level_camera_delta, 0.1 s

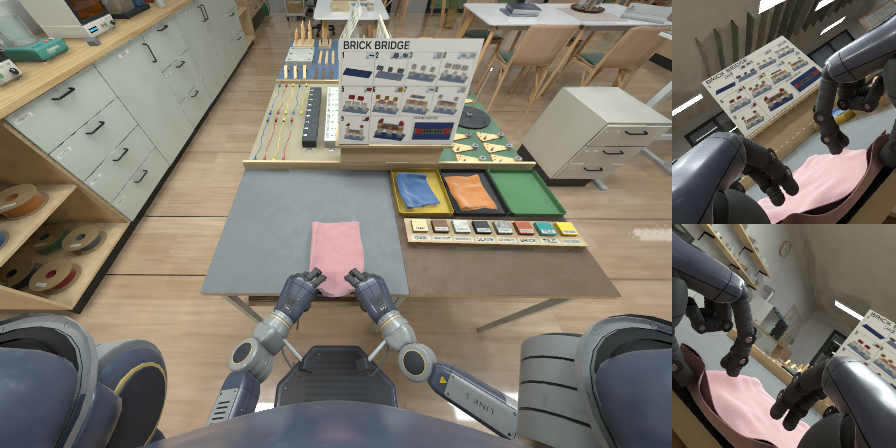R 47 608 228, -33 73 60, -35 -69 64, 32, tips 15 18 125, 23 67 125, 6 65 126, -10 40 66, -21 39 60. L -51 606 227, 32 73 60, -35 68 -64, 29, tips 15 -22 125, 24 -66 126, 6 -66 126, -10 -40 66, -22 -39 59. Base. Head 0 54. Camera 645, 0 81 58, 100 0 0

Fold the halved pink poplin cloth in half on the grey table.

R501502497500500500489t500507500i500495500m500494500r500500499l500500500 L498502498500500500490t500495500i500506500m500506500l500500500 B500500500
